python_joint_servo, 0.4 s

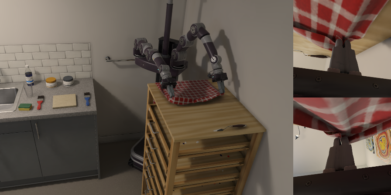R joints -49 84 -12 24 -11 17 11, 593 410 437, 64 66 -40, -72 70 0, 2. L joints 61 27 2 100 24 14 -31, 344 664 439, 38 49 -78, -79 61 0, 3. Torso joints 982. Camera 1979 1026 1334, -74 -43 -52, -53 85 5
right.servo_j([-0.857, 1.474, -0.207, 0.422, -0.186, 0.293, 0.200])
right.gripper.move(0.002)
left.servo_j([1.073, 0.472, 0.031, 1.748, 0.424, 0.242, -0.536])
left.gripper.move(0.003)
torso.move(0.982)

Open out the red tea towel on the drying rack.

right.servo_j([-0.857, 1.485, -0.212, 0.404, -0.177, 0.303, 0.190])
right.gripper.move(0.000)
left.servo_j([1.073, 0.471, 0.032, 1.748, 0.428, 0.241, -0.540])
left.gripper.move(0.005)
